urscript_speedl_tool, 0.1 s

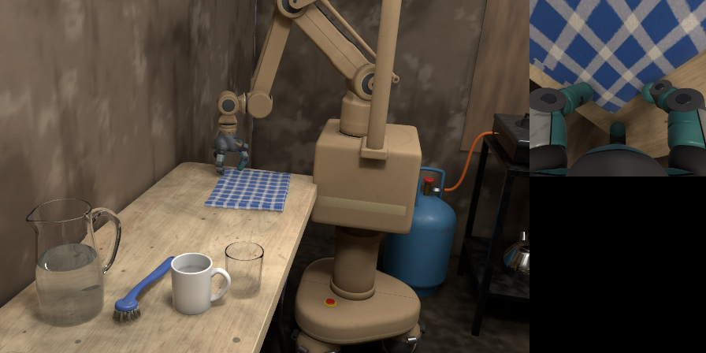R -106 569 1619, 1 100 0, -99 0 -13, 63, tips 0 -42 119, 36 21 119, -37 21 119. Camera 592, 1 35 94, 100 -4 0

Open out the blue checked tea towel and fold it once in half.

speedl(in_tool([0.009, -0.005, -0.003, 0.04, 0.00, 0.00]), a=5)
rq_move(133)
set_thumb([0.000, 0.000, 0.000])
set_index([-0.020, -0.006, -0.006])
set_middle([0.000, 0.000, 0.000])
